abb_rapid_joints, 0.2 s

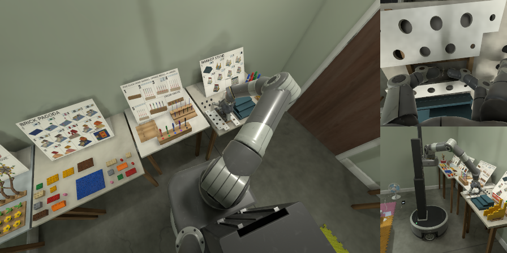R joints 60 73 35 84 -68 43 -12, 568 -350 785, 8 0 -100, 100 2 8, 16, tips 0 -21 158, 30 125 157, 0 19 160, -30 125 157. Torso joints 876. Base. Head -20 58. Camera 5 133 1730, 50 -18 -85, -34 -94 0
MoveAbsJ [60.0,73.4,35.2,84.1,-67.6,42.8,-12.2], vmax, fine, tool0;
g_MoveTo 16.0;
Set_thumb [0.0,-20.6,157.6];
Set_index [30.3,124.6,156.8];
Set_middle [0.0,18.6,159.8];
Set_ring [-30.3,124.7,156.8];
Set_torso [875.8];
Set_base [0.0,0.0,0.0];
Set_head [-19.9,58.0];

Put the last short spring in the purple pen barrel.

MoveAbsJ [59.9,73.7,35.1,83.8,-67.6,42.7,-12.3], vmax, fine, tool0;
g_MoveTo 16.6;
Set_thumb [0.0,-20.9,158.1];
Set_index [30.3,124.3,157.2];
Set_middle [0.0,18.9,159.9];
Set_ring [-30.3,124.4,157.1];
